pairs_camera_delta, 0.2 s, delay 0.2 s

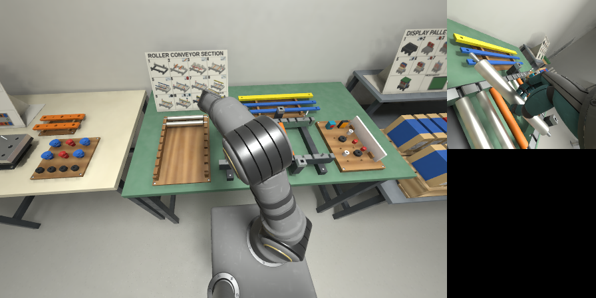R 77 -116 686, 18 49 86, 88 -46 8, 20, tips 13 23 104, 20 56 105, 5 55 105. Base. Camera 1466, 0 -57 -82

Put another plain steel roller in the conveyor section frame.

position x=+86 y=+51 z=+36 rotation rx=-1.1 ry=+10.4 rz=+19.3 grip=-15 thumb thumb_x=+1 thumb_y=+12 thumb_z=-4 index index_x=-1 index_y=-5 index_z=-1 middle middle_x=+0 middle_y=-6 middle_z=-2
